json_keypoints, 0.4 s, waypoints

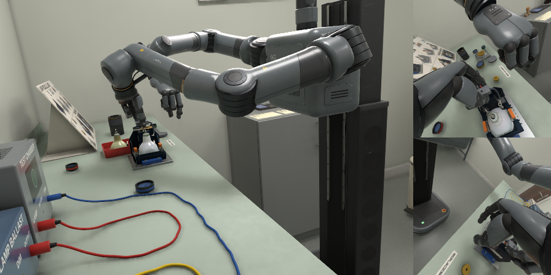R 463 -180 123, 0 0 -100, -23 97 0, 17, tips 17 23 123, 26 69 125, 6 44 74, -13 40 67. L 574 -142 120, -21 -4 -98, -6 100 -2, 15, tips 17 -31 123, 25 -62 125, 6 -62 124, -14 -43 56. Base. Camera 637 889 322, -25 -93 -26, -95 28 -10
{"right": {"points": [462.9, -179.9, 243.3, 467.0, -198.1, 123.3, 458.5, -162.1, 123.2], "thumb": [17.0, 23.3, 123.4], "index": [25.6, 69.5, 124.9], "middle": [5.6, 44.1, 74.4], "ring": [-13.1, 40.3, 66.8]}, "left": {"points": [598.9, -137.4, 237.5, 572.5, -124.4, 119.9, 574.7, -158.9, 120.7], "thumb": [16.6, -30.7, 123.2], "index": [24.8, -61.6, 125.0], "middle": [5.6, -61.9, 124.4], "ring": [-13.6, -43.0, 56.1]}, "base": [0.0, 0.0, 0.000]}

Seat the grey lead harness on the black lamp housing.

{"right": {"points": [463.0, -179.9, 243.6, 467.2, -198.5, 123.6, 458.9, -161.6, 123.6], "thumb": [17.0, 22.0, 123.5], "index": [26.0, 70.0, 124.9], "middle": [5.6, 43.8, 73.7], "ring": [-13.2, 40.2, 67.5]}, "left": {"points": [599.5, -138.3, 225.5, 573.2, -131.1, 108.1, 574.6, -152.2, 108.4], "thumb": [19.1, -49.8, 117.1], "index": [23.8, -50.6, 121.5], "middle": [4.6, -53.5, 120.5], "ring": [-13.5, -43.0, 56.5]}}
